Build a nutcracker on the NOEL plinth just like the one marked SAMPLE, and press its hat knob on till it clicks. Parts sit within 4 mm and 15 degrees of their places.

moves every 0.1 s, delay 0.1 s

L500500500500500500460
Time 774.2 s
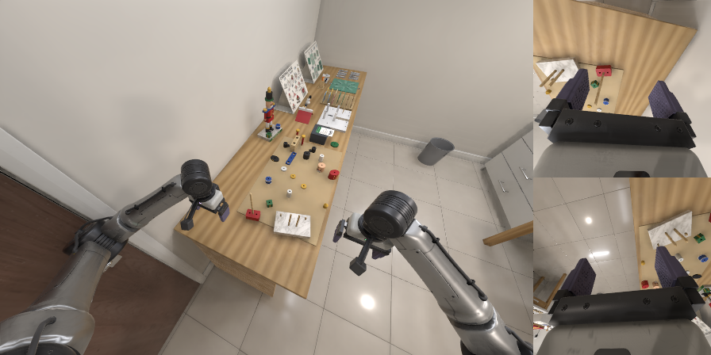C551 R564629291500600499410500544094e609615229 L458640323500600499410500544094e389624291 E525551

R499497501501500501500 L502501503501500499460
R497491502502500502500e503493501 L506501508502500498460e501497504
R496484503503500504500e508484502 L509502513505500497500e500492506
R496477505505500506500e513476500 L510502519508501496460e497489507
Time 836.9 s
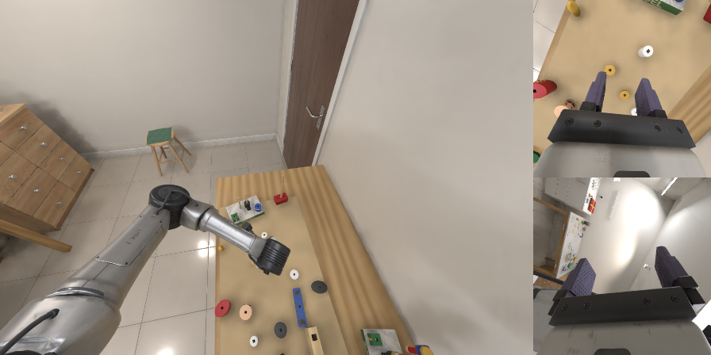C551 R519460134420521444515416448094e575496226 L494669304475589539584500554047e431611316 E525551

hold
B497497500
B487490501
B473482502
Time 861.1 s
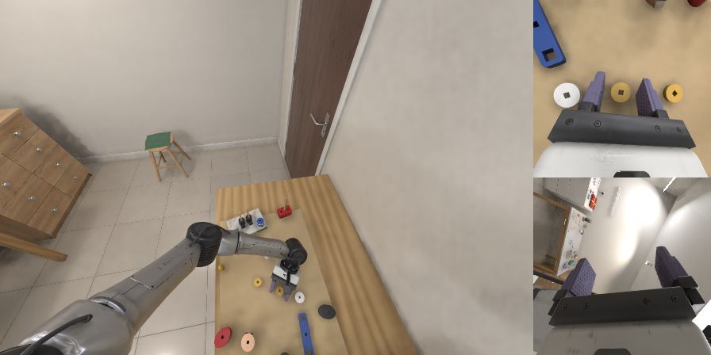C550 R517462130420521444514416448094e574498222 L511705268469570436410501543050e451637294 E525551

hold
L500500500
hold
hold
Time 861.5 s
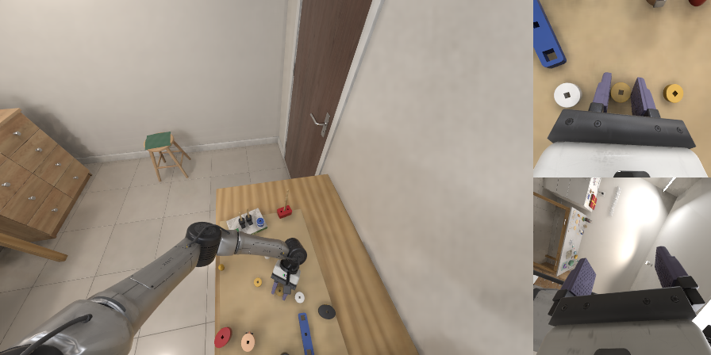C550 R517462130420521444514416448094e574498222 L511705269470570436410501543031e451637294 E525551

L500499500
L500495501
L499489503500499500500
L496483509500496500500
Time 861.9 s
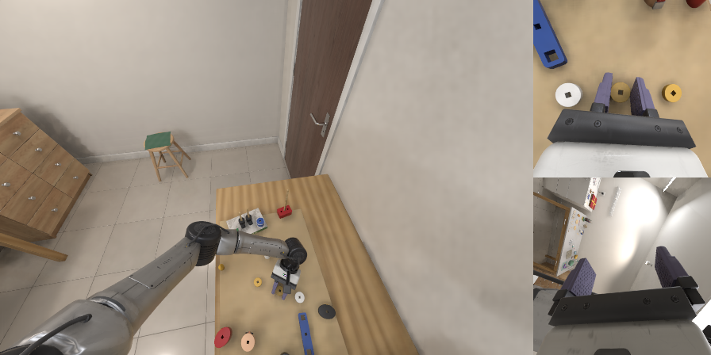C550 R517462130420521444514416448094e574498222 L511703269470570436410501543031e450637295 E525551

L493480515500494501500
L493483517500494501500
L496489515500495500500
L498495508
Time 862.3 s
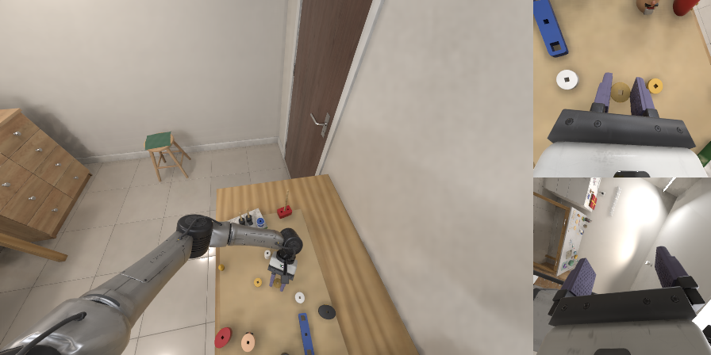C550 R517462130420521444514416448094e574498222 L508696275475571434407500536031e445633299 E525551

hold
hold
hold
hold
L496495508500497500500
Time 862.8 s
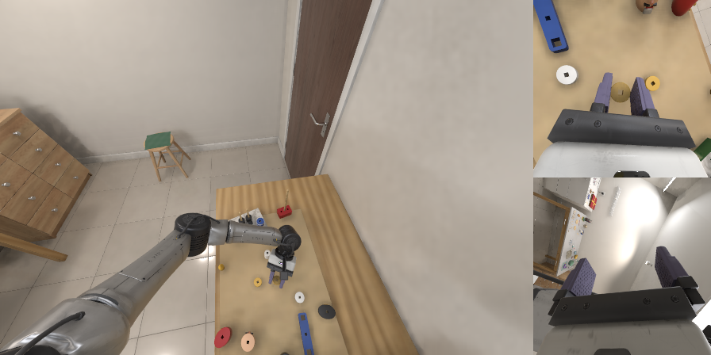C550 R517462130420521444514416448094e574498222 L508695276476570433406501535031e443632300 E525551

L492489518500494500500
L487485529500492500500
L485482534499489500500
L483480539499487500500
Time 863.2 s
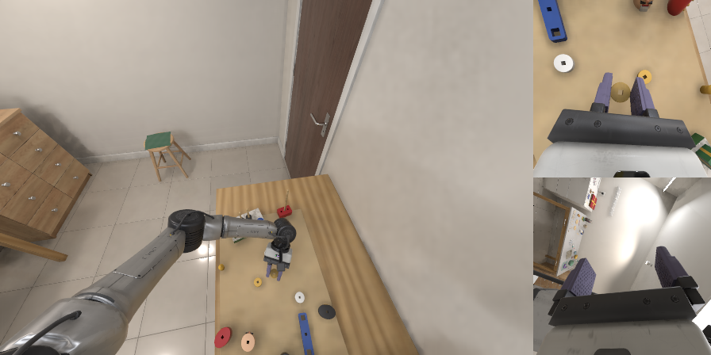C550 R517462130420521444514416448094e574498222 L505691283481571432404501527031e438630302 E525551

L482479542500487500500
L482478544500487500500
L482478544500486500500
L481478544500486500500
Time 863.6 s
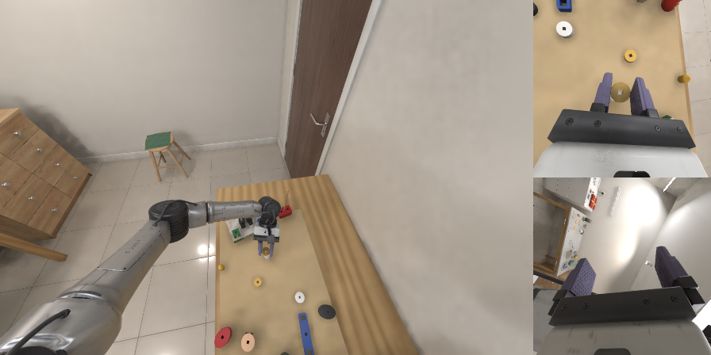C550 R517462130420521444514416448094e574498222 L497681302495570429400501508031e427623307 E525551

L480479544500487500500
L480481544500487500500
L480482544500486500500
L481482544500486500500
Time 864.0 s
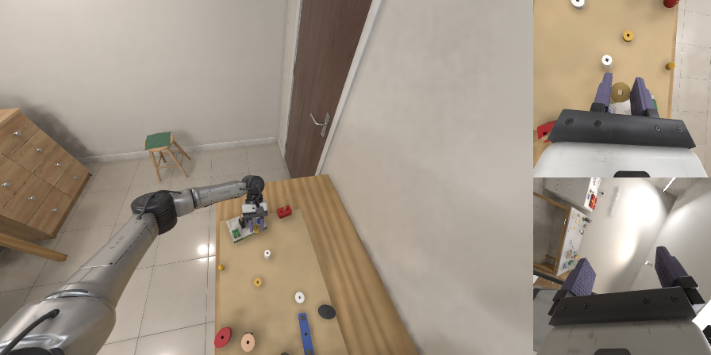C550 R517462130420521444514416448094e574498222 L489672321510570429401501487031e419616310 E525551

L481483544500487500500
L483489540500488501500
L485497533500490501500
L490505522500492500500
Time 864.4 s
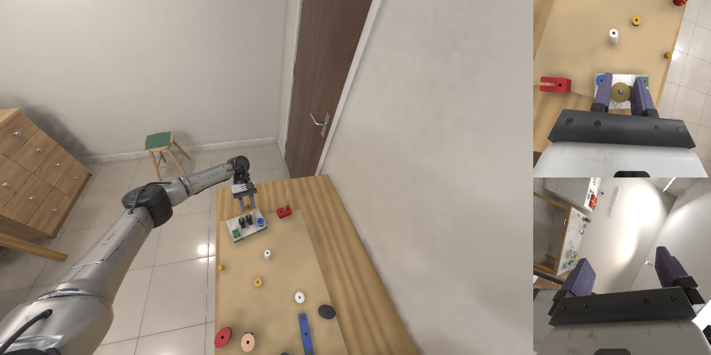C550 R517462130420521444514416448094e574498222 L480665340524570433406500467031e417611312 E525551

L494510512501494500500
L498510504
L500505501500499500500
L501502500
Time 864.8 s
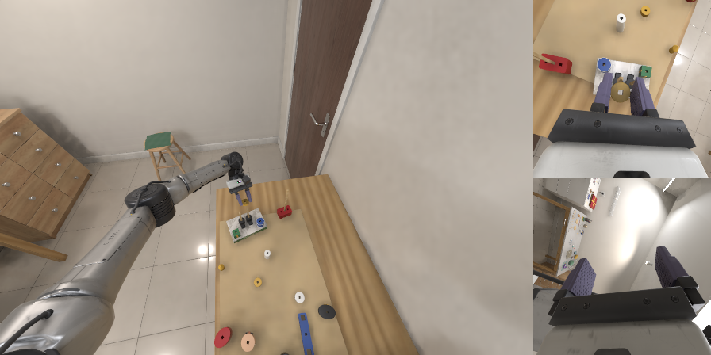C550 R517462130420521444514416448094e574498222 L477668347530570435409501459031e419612312 E525551

hold
hold
hold
hold
L501500496500499500500
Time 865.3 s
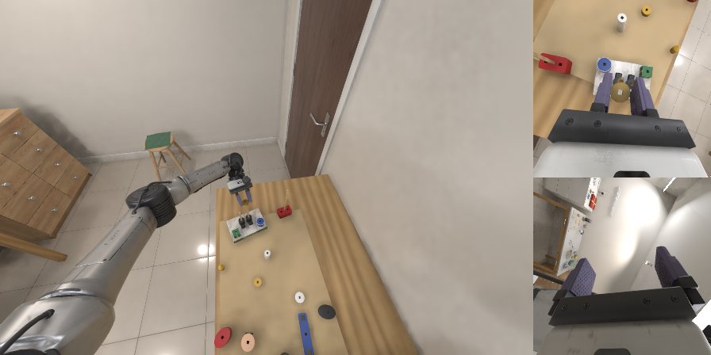C550 R517462130420521444514416448094e574498222 L477669347530570435409501458031e419612312 E525551

L502500493
L503500490500499500500
L503500490
L502501491500499500500
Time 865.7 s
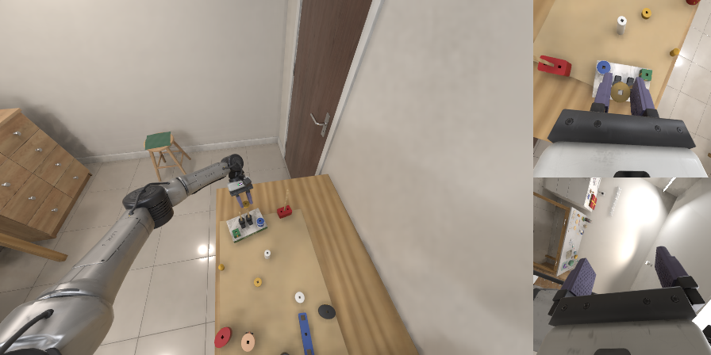C550 R517462130420521444514416448094e574498222 L478669344531570436410501457031e417612311 E525551

L502502494
L502502497
L502501499
L501503499
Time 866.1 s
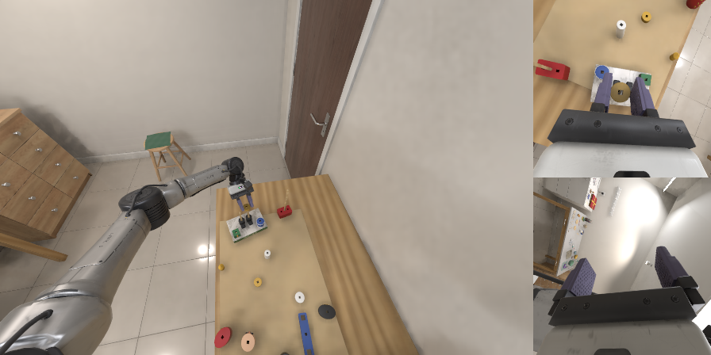C550 R517462130420521444514416448094e574498222 L479669341532570436410501456031e415613310 E525551

L500505500
L500506500
L501506500
hold
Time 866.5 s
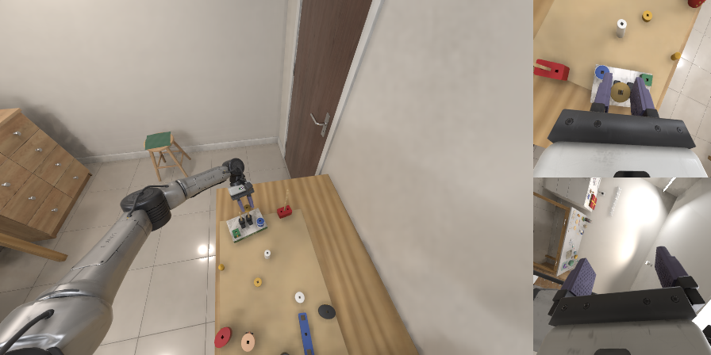C550 R517462130420521444514416448094e574498222 L479671341532570436410501456031e415614310 E525551

hold
hold
L500505501
L500511501
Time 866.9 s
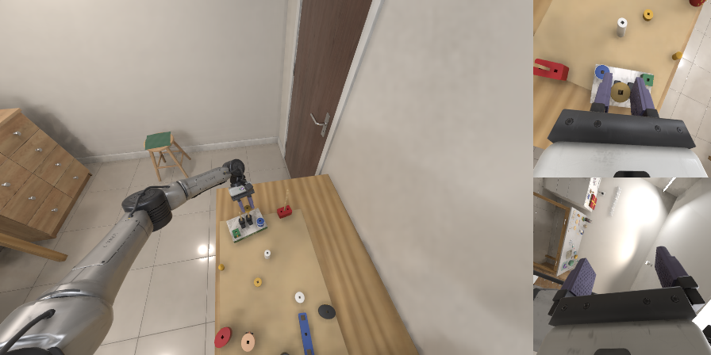C550 R517462130420521444514416448094e574498222 L480672341532570436410501456031e416614310 E525551

L501518500
L500523500
L500526500
L500525500
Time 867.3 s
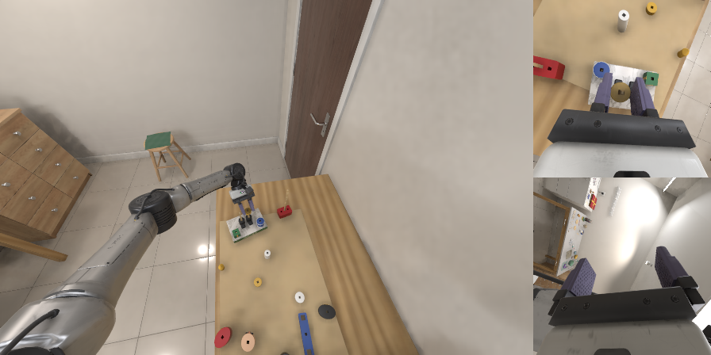C550 R517462130420521444514416448094e574498222 L480679341532570436410501456031e420617309 E525551

L500521500
L499516500
L499510500
L500506500
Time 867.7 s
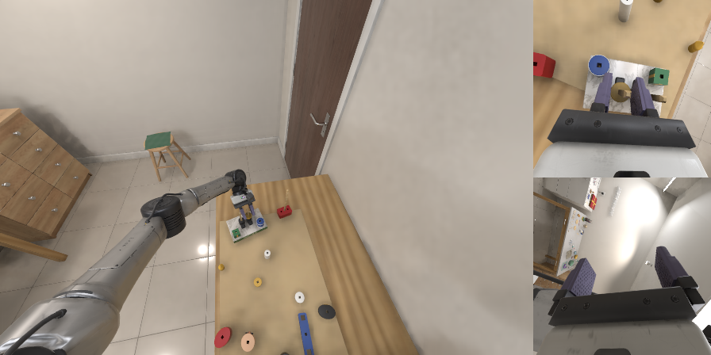C550 R517462130420521444514416448094e574498222 L479689341532570436410501456031e425621308 E525551

hold
hold
hold
L500500501500500500515
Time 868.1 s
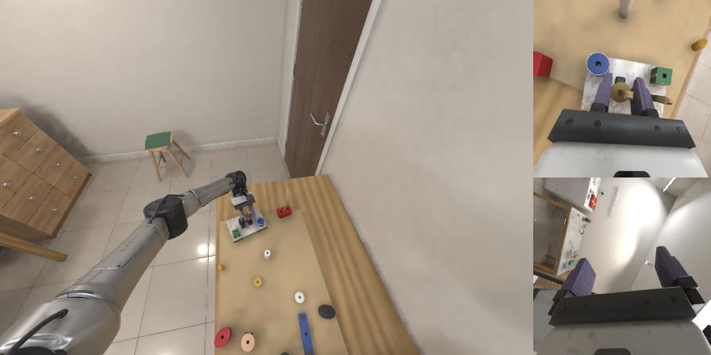C550 R517462130420521444514416448094e574498222 L479690341532570436410501456031e426622308 E525551

L500500500500500500504
hold
hold
L499499499
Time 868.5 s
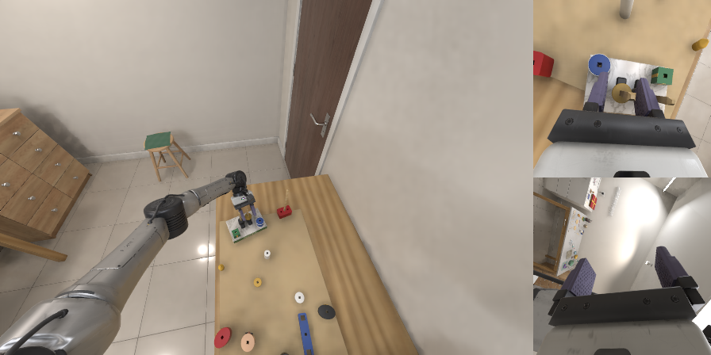C550 R517462130420521444514416448094e574498222 L480690341532570436410501456045e427622308 E525551

L498495499
L501488499
L505481496
L508477491500499500515
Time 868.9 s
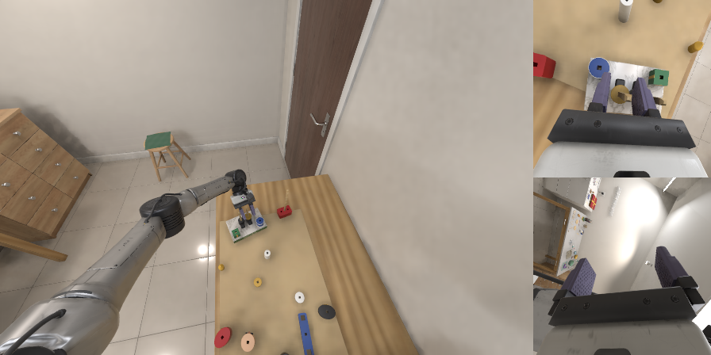C550 R517462130420521444514416448094e574498222 L480687341531570436410501456035e424621308 E525551

L517475483e481490502
L525475477500498500500
L531475470
L533476466499498500500
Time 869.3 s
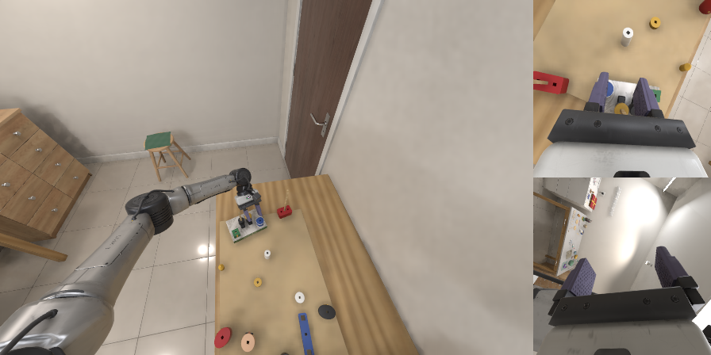C550 R517462130420521444514416448094e574498222 L487677334532571437411501455041e417617309 E525551

L531477463499497500500
L527478461500497499500
L518478456500497499500
L509477453499497500500
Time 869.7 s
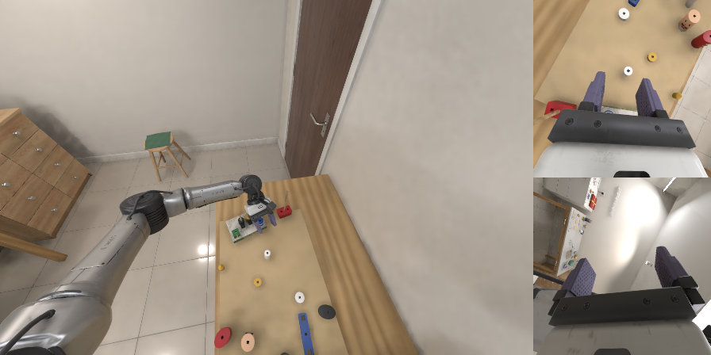C550 R517462130420521444514416448094e574498222 L501665316535571439413501451050e414616309 E525551

L499477453499497500500
L492477454
L484482452500498500500
L479491451499497500500
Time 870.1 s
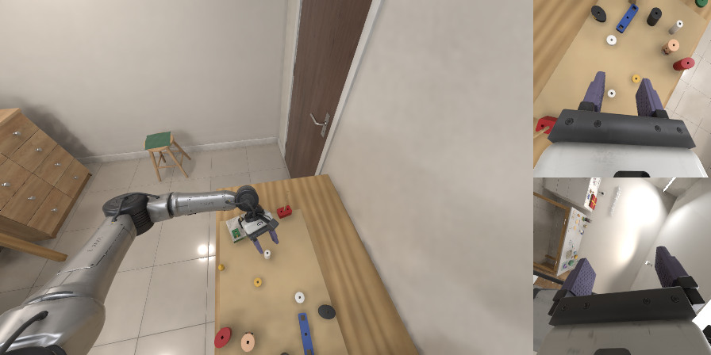C550 R517462130420521444514416448094e574498222 L500655295537571440415501448050e405614307 E525551

L479510456499497500500
L483529465499498500500e481509485
L489543478499498500500e490514486
L494550490500497499500e497518487
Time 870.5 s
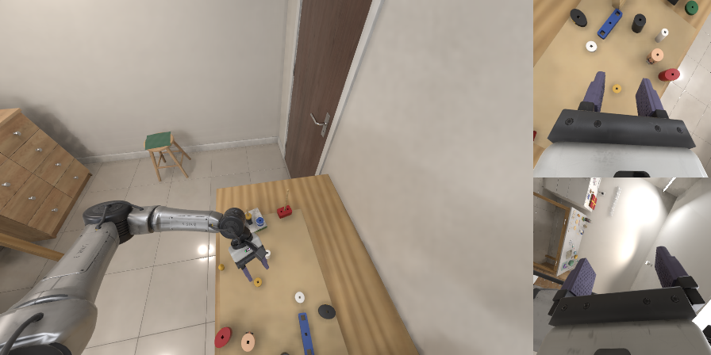C550 R517462130420521444514416448094e574498222 L492662277540570441417500444050e393616301 E525551

L498550496
L499545498500498500500
L500538500
L500530500
